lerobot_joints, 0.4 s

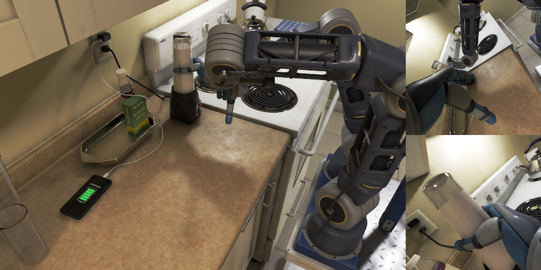R joints -11 19 5 113 38 -50 62, 815 -43 212, 91 42 0, 42 -91 0, 55, tips 13 3 105, 18 71 106, 4 69 106, -10 74 102. L joints -25 -9 -47 96 31 88 -86, 517 189 271, 0 0 -100, -43 90 0, 81, tips 13 10 103, 18 -89 104, 3 -89 105, -11 -90 102. Torso joints 430. Camera 263 760 686, 39 -68 -63, -87 -49 -1
{"right_j1.pos": -10.8, "right_j2.pos": 19.0, "right_j3.pos": 5.3, "right_j4.pos": 113.4, "right_j5.pos": 37.8, "right_j6.pos": -49.7, "right_j7.pos": 61.6, "right_grip.pos": 68, "right_thumb_x.pos": 13.1, "right_thumb_y.pos": 2.8, "right_thumb_z.pos": 105.3, "right_index_x.pos": 17.7, "right_index_y.pos": 71.4, "right_index_z.pos": 105.5, "right_middle_x.pos": 3.6, "right_middle_y.pos": 69.3, "right_middle_z.pos": 105.5, "right_ring_x.pos": -10.3, "right_ring_y.pos": 73.8, "right_ring_z.pos": 101.8, "left_j1.pos": -25.2, "left_j2.pos": -8.8, "left_j3.pos": -46.6, "left_j4.pos": 95.7, "left_j5.pos": 30.7, "left_j6.pos": 87.6, "left_j7.pos": -86.0, "left_grip.pos": 100, "left_thumb_x.pos": 12.6, "left_thumb_y.pos": 10.3, "left_thumb_z.pos": 103.3, "left_index_x.pos": 17.7, "left_index_y.pos": -89.0, "left_index_z.pos": 104.3, "left_middle_x.pos": 3.4, "left_middle_y.pos": -89.5, "left_middle_z.pos": 105.3, "left_ring_x.pos": -10.6, "left_ring_y.pos": -90.1, "left_ring_z.pos": 102.1, "t1.pos": 430.3}

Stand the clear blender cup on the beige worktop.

{"right_j1.pos": -10.9, "right_j2.pos": 17.1, "right_j3.pos": 5.0, "right_j4.pos": 112.1, "right_j5.pos": 39.5, "right_j6.pos": -47.1, "right_j7.pos": 59.2, "right_grip.pos": 40, "right_thumb_x.pos": 15.2, "right_thumb_y.pos": 40.8, "right_thumb_z.pos": 97.8, "right_index_x.pos": 16.8, "right_index_y.pos": 49.0, "right_index_z.pos": 101.4, "right_middle_x.pos": 3.6, "right_middle_y.pos": 54.7, "right_middle_z.pos": 101.5, "right_ring_x.pos": -10.4, "right_ring_y.pos": 65.2, "right_ring_z.pos": 101.9, "left_j1.pos": -25.2, "left_j2.pos": -8.8, "left_j3.pos": -46.5, "left_j4.pos": 95.7, "left_j5.pos": 30.6, "left_j6.pos": 87.6, "left_j7.pos": -86.0, "left_grip.pos": 100, "left_thumb_x.pos": 12.6, "left_thumb_y.pos": 10.3, "left_thumb_z.pos": 103.3, "left_index_x.pos": 17.8, "left_index_y.pos": -89.0, "left_index_z.pos": 104.3, "left_middle_x.pos": 3.4, "left_middle_y.pos": -89.5, "left_middle_z.pos": 105.3, "left_ring_x.pos": -10.6, "left_ring_y.pos": -90.1, "left_ring_z.pos": 102.1, "t1.pos": 430.4}
